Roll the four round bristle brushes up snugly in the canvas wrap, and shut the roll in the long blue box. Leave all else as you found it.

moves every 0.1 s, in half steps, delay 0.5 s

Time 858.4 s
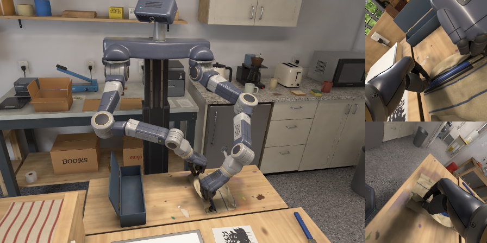C526 R525683493501600501597499526000t515539623i517553624m506545562r490543556l478542551e424624495 L534684455499600500596501526000t515461624i517447624m507455563r490457556l478458551e579610530

Rt501504498i501496498m500500502r500499502l501499501 L501498502t500495498i500503499m500500502r500501502l500501501
R499496503t500498500i500503500m500498506r500497504l501499502 L501496502t500501500i500497501m499501507r500502505l501501502
R496482500t500491501i499510501m500499508r500498508l501498507 L496482502t500509500i499490501m499501506r500504507l501502507
R488470499t499492501r500499507 L489468501t500507501i499492501m499501508r500502507l501502505
R480468497t499489501i498512501m500500503r500500505 L486466499t500512501i499488501m500500505l500501503
R476474497i499507500m500500502l500499502 L483472498i499493500m500501504r500499503l500500502
R483484498m500500502r500500501 L487484500m500500502r500500502l500500502
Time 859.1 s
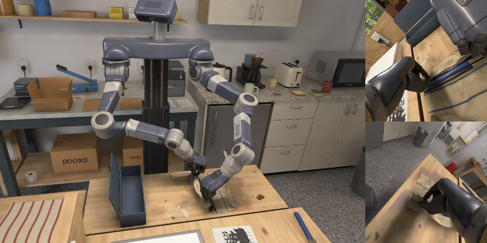C526 R525683493501600501597498526000t515539623i517553624m506545563r490543557l478542551e424625495 L535684455499600500596501526000t515461624i517447624m507455563r490457556l478458551e579610530

Rt501498500m500500502r500500501l500500501 Lt500502500
Rm500500502l500500501 Ll500500501
hold
R499498503
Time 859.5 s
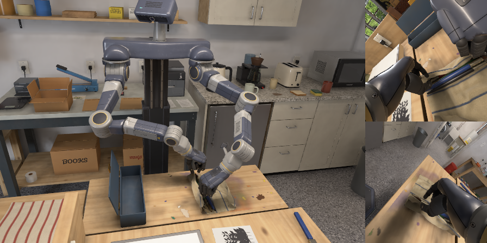C526 R522678493501600500597499526010t515529624i515565625m506544571r490540565l479540558e420623494 L533678454499600500596501526009t515470624i516436626m506456573r490460564l478461557e580607530

Rm500500501 Ll501500501
hold
hold
R480504488504500486500 L471506504504500486500i500499500e484480474
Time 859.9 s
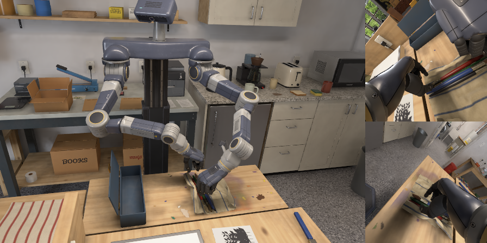C526 R521677492502600501597498526014t515526624i515568625m507544573r490540566l479539559e419623494 L532677454499600500596501526014t515474625i515433625m506457574r490460566l478461559e580607529

R464510474508500473500t500499500 L444516505507500474500t500501500
R453514466509500466500 L438524503507500469500
R455516467507500467500e453550552 L451532501507500474500
R467524477508500469500e471546552 L469538501505500479500
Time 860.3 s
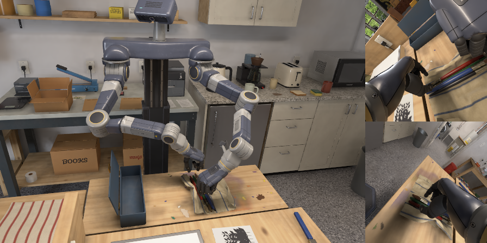C526 R521676492501600501597498526014t515526624i515568625m507544574r490540566l479539560e419622494 L532677454499600500596501526014t515474625i515433625m506457574r490460566l479461560e580607529

R479534486507500471500 L484536499503500485500
R486540496507500474500 L496520500
R491538500505500479500 L499506503
R496524502502500487500
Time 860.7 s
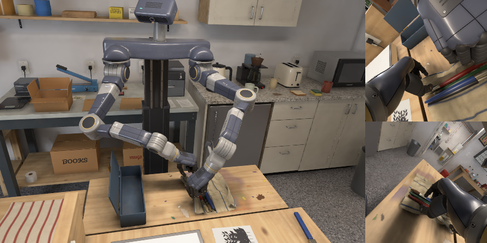C526 R513679486524597507594475525015t515525624i515568625m507544574r490540566l479539560e407633504 L521682455518598505595481526015t515475625i515432625m506457574r490460566l479461560e572602521

hold
R499500503
hold
Rt500502500i500498500 Lt500498500i500501500
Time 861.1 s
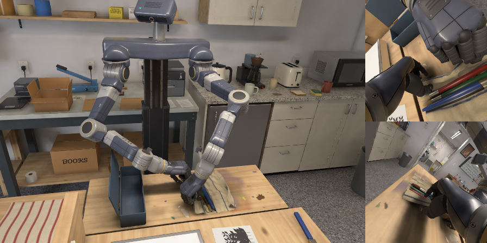C526 R511687484542590512587456523015t515525624i515568625m507544574r490540566l479539560e406643515 L520687455525597507593474525016t515475625i515432625m506457574r490460566l479461560e567603517

R502500504t500504499i500497499r500500499l500500499 L502500504t500495499i500503500m500500499l500500499
R504502503t500503500i500498500r500499500l501500500 L502504504t500496500i500502500m500500499l500501500
R504502503t500504500i500497500r500500501 Lt500495500i500504500m501500500
Rt500502501i500498501r500500501 Li500504500m500500501
Rt500503500i500497500 Lt500496500
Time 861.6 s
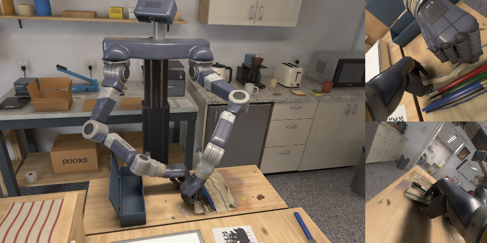C526 R511688484544589512586454523015t515525624i515568625m507544574r490540566l479539560e407644516 L520687455525597507593474525016t515475625i515432625m506457574r490460566l479461560e567603518

Rt500503500i500496500 Lt500496500i500504500l500499500
Rt499504500i500495500 Lt500496500i500504500
Lt499496500i500504500
Rt500504500i501495500 Lt499495500i500504500
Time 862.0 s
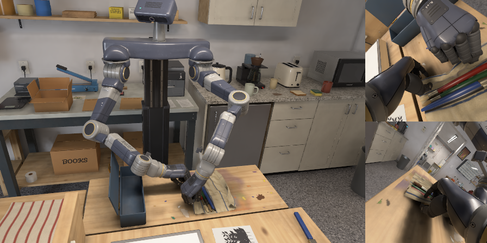C526 R511688484544589512586454523010t515529624i515565625m507544574r490540566l479539560e407644516 L520688455525597507593474525009t515470624i516435625m507457574r490460566l479461560e567603518

Rt500504500i500495500 Lt500495500i501504500
Rt500504500i500495500 Lt500495500i500504500
Rt500504500i500495500 Lt500495500i500505500
Rt500504500i501495500 Lt500494500i500505500
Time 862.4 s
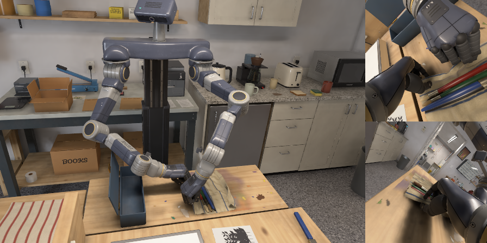C526 R511688484544589512586454523004t515533624i515561625m507544574r490540567l479539560e407644516 L520688455525597507593474525002t515465624i516440625m506457575r490460566l479461560e567603518

Rt500505500i501495499 Lt500494500i501505500
Rt500505500i501494499 Lt500493499i501507498
Rt500507499i501494498 Lt500495498i501506498
Rt500505499i500496499 Lt501489496i502512496m500500498r500500499l500500499
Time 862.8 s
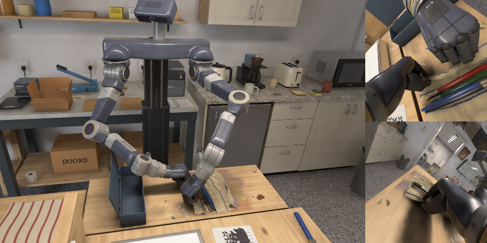C526 R511688484544589512586454523000t515537624i516555626m507544574r490540567l479539560e407644516 L520688455525597507593474525000t515460625i516445626m506457575r490460566l479461560e567603518

Rt501509497i501492497m500500499r500500499l500500499 Lt501485495i503517494m500500497r500500497l501500497
Rt501514495i502488496m500500497r500500497l500500497 Lt501483495i503517494
Rt502516495i503485495 Lm500500497r500500497
Rm500500497r500500497 Lm500500497r500500497l501500498
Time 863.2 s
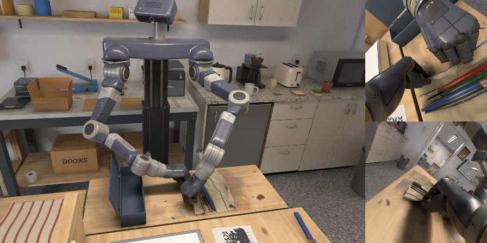C526 R511688484544589512586454523000t515539626i517553626m507544574r490540567l479539560e407644516 L520688455525597507593474525000t515459626i516445626m506457575r490460566l479461560e567603518

Rt501515495m500500497r500500497l501500497 Lm500500497l500500498
Rm500500497r500500497 Lm500500497r500500497l500500498
Rm500500497r500500497 Lm500500497r500500497l500500498
Rm500500497r500500497l500500498 Lm500500497l500499498
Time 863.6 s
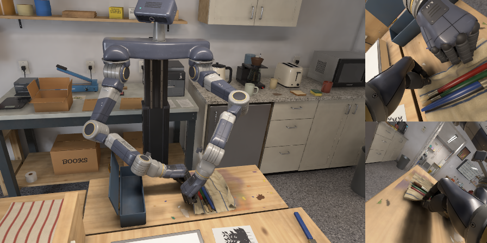C526 R511688484544589512586454523000t515539625i516554626m507544572r490540565l479539558e407644516 L520688455525597507593474525000t515459626i516446626m506457572r490460563l479461557e567603518

R501496502499500503500m500500497l500500498 L501498502m500500497r500499497l500499498
R507488505496500514500m500500497r500501497l500501498 L509490504497500508500m500500497l500499498
R515478508492498527500m500500497 L517480507496500518500l500499498
R524472508491500534500l500501499e514440432 L523478508493500522500m500499498r500499499
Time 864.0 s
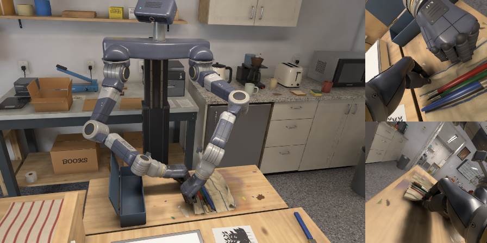C526 R511688484544589512586454523000t516539626i518553626m507544569r490540561l479539555e407644516 L520688455525597507593474525000t515458626i517445627m506456568r490460560l479460555e567603518

R530476509490500537500m500501498r499501499l500501499 L523482510493500522500l500499499
R531482511489500535500 L528488510493500522500r500498499
R529486512490500532500r499501499l500501499 L528490510495500521500e526520532
R518490509493502522500r500501499 L517494507497500515500e514512518
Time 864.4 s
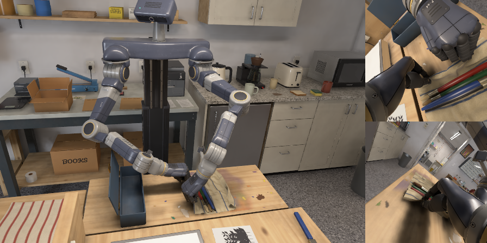C526 R512686485535593509590464525000t516539626i518553626m507544565r491540558l479540552e407640511 L521686455519598505595481526000t515458626i517445627m506456564r490460557l478459552e571604521

R506496503r500502499 L505496504e503506505
R498498501500500500500 Lr499499500
L496498502
hold
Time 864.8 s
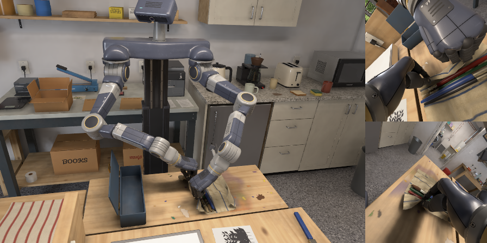C526 R518683486509600502596491527000t516539625i518553626m507545563r490541557l479541551e416627497 L527683456502600501597498526000t515458626i517445626m506455563r490458556l478458551e578608528

R499498503
hold
hold
hold
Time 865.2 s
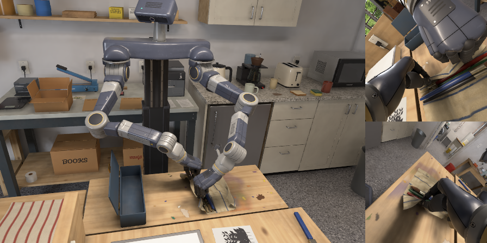C526 R519682486505600501596495526000t516539625i518553626m507545563r490543556l478541551e418625495 L527683457499600500597501526000t515458626i517446626m506455563r490457556l478458551e579609529

hold
hold
hold
hold
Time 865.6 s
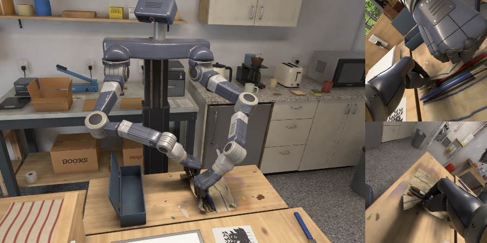C526 R519682486505600501596495526000t516539625i518553626m507545563r490543556l478541551e418625495 L527683457500600500597500526000t515458626i517446626m506455563r490457556l478458551e579609529

hold
hold
hold
hold
hold
